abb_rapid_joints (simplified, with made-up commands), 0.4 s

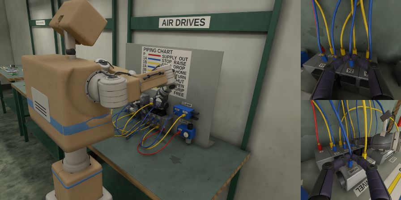R joints 96 -1 -114 41 -40 36 66, 561 3 206, 15 57 -81, 1 82 57, 0, tips 0 -9 147, 0 7 147. L joints 90 1 -121 43 -46 23 54, 561 98 98, 21 -27 -94, 3 96 -27, 1, tips 0 8 147, 0 -9 148. Torso joints 593. Base. Camera -338 -778 631, 70 65 -31, 69 -72 6
T_ROB_R: MoveAbsJ [96.1,-1.2,-113.7,41.0,-40.4,35.9,65.5], v10, fine, tool0;
T_ROB_R: g_MoveTo 0.0;
T_ROB_R: Set_thumb [0.0,-8.5,146.9];
T_ROB_R: Set_index [0.0,6.5,147.3];
T_ROB_L: MoveAbsJ [89.7,0.6,-120.9,42.6,-45.8,22.5,54.4], v10, fine, tool0;
T_ROB_L: g_MoveTo 1.0;
T_ROB_L: Set_thumb [0.0,8.5,147.2];
T_ROB_L: Set_index [0.0,-9.2,147.7];
Set_torso [593.3];
Set_base [0.0,0.0,0.0];

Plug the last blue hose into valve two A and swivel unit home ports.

T_ROB_R: MoveAbsJ [96.3,0.8,-111.6,45.3,-40.6,31.6,66.0], v50, fine, tool0;
T_ROB_R: g_MoveTo 7.3;
T_ROB_R: Set_thumb [0.0,-14.6,146.1];
T_ROB_R: Set_index [0.0,14.1,146.5];
T_ROB_L: MoveAbsJ [90.1,2.6,-119.3,46.7,-45.7,18.9,55.3], v50, fine, tool0;
T_ROB_L: g_MoveTo 7.6;
T_ROB_L: Set_thumb [0.0,14.5,145.5];
T_ROB_L: Set_index [0.0,-14.2,146.1];
Set_base [0.2,0.0,0.0];
